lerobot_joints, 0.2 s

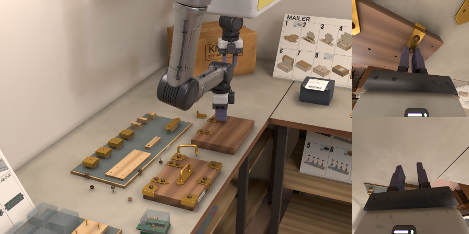R joints 29 79 -93 122 36 -48 -55, 197 -400 948, 0 0 -100, -86 -50 0, 30. L joints 10 4 -91 90 12 -83 -72, 104 -105 852, -2 -5 -100, 31 -95 4, 11. Torso joints 587. Base. Camera -539 1464 1648, 42 -80 -43, -89 -46 -1
{"right_j1.pos": 28.6, "right_j2.pos": 79.5, "right_j3.pos": -93.0, "right_j4.pos": 122.0, "right_j5.pos": 35.7, "right_j6.pos": -47.9, "right_j7.pos": -55.2, "right_grip.pos": 32, "left_j1.pos": 10.4, "left_j2.pos": 3.7, "left_j3.pos": -91.5, "left_j4.pos": 90.4, "left_j5.pos": 11.7, "left_j6.pos": -83.4, "left_j7.pos": -71.5, "left_grip.pos": 12, "t1.pos": 586.9, "forward.pos": 0.0, "left.pos": 0.0, "turn_left.pos": 0.0}

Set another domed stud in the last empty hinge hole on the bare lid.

{"right_j1.pos": 28.6, "right_j2.pos": 79.5, "right_j3.pos": -93.0, "right_j4.pos": 122.0, "right_j5.pos": 35.7, "right_j6.pos": -47.9, "right_j7.pos": -55.2, "right_grip.pos": 32, "left_j1.pos": 10.5, "left_j2.pos": 3.7, "left_j3.pos": -91.5, "left_j4.pos": 89.9, "left_j5.pos": 11.8, "left_j6.pos": -82.8, "left_j7.pos": -71.7, "left_grip.pos": 7, "t1.pos": 586.8, "forward.pos": 0.0, "left.pos": 0.0, "turn_left.pos": 0.0}
